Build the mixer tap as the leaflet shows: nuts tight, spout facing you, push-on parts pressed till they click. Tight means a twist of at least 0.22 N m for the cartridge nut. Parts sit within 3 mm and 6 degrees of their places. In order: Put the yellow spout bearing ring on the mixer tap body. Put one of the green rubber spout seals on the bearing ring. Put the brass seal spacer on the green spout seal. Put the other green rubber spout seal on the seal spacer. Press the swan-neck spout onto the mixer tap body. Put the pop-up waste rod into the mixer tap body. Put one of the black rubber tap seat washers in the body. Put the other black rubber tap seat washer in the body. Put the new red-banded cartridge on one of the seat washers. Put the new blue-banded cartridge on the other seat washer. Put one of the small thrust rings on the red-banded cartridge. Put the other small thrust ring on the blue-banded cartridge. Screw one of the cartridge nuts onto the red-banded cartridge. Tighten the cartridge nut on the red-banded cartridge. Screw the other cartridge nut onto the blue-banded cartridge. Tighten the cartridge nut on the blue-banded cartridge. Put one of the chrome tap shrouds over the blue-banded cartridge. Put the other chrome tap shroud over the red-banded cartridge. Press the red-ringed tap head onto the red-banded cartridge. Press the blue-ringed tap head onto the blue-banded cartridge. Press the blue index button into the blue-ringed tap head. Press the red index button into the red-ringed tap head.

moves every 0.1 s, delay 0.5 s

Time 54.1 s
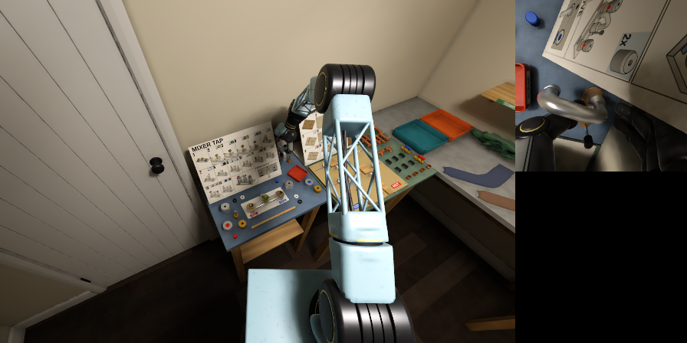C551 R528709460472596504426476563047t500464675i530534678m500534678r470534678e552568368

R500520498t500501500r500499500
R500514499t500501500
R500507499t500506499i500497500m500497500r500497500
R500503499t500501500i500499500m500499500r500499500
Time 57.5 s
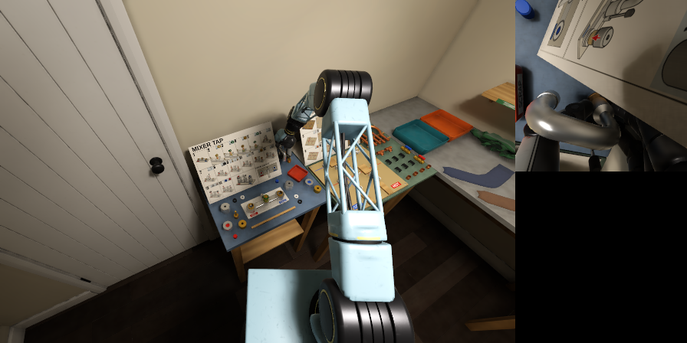C551 R528717458472596505426476563026t500477675i530501675m500526678r470506677e553572370

Rt500516494i500498499m500483495r500490496
R501499498r500489496
R501497498
R501495498
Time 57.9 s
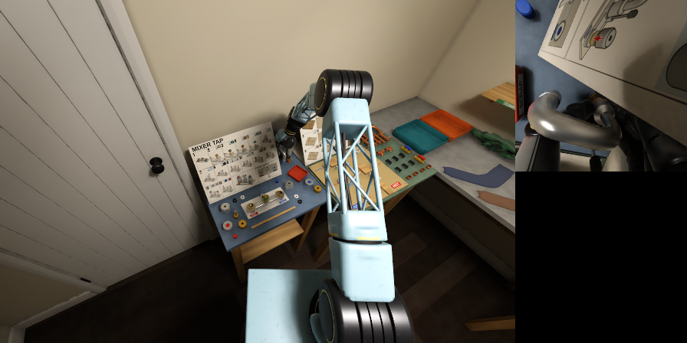C551 R528717458472596505426476563026t500478674i530498674m500527678r470506677e553572370

R501492499
R501488499
R501485499t500516494i500499500m500480494r500495498
R500484499r500499500
R500483500
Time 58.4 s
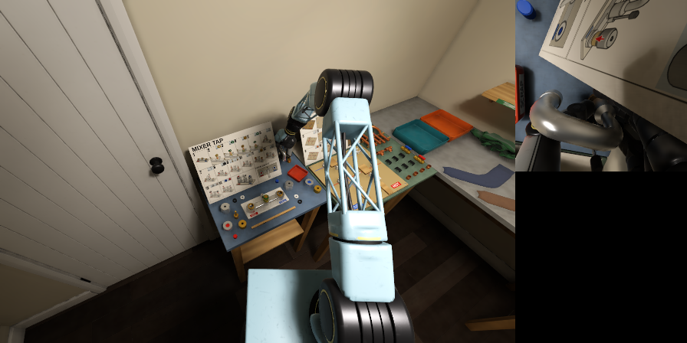C551 R528717458472596505426476563025t500478674i530496673m500527678r470505677e553572369

R500485500i500499500m500479493
R500489500
R500493500
hold
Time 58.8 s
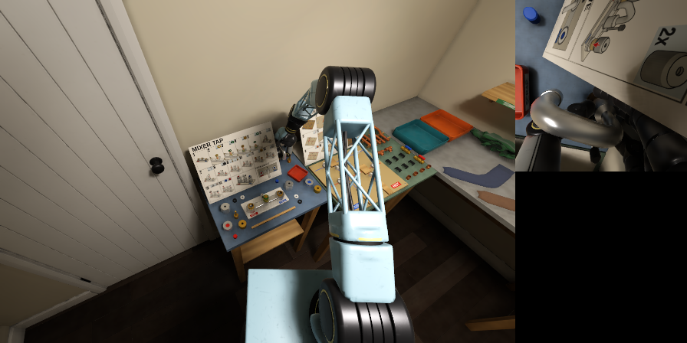C551 R529712458472596505426476563025t500479674i530496673m500528679r470498675e553568368

hold
hold
R503493499
R508485497499501501500
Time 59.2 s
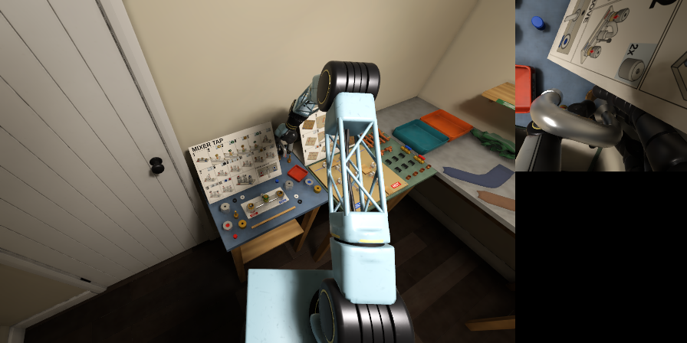C551 R528707458472596505426476563025t500479675i530495673m500528679r470498675e553566366

R519477491499503501500t500516494i500499500m500478493r500501501
R527476483498504501500e513477485
R526476471498503502500e513471480
R518481460
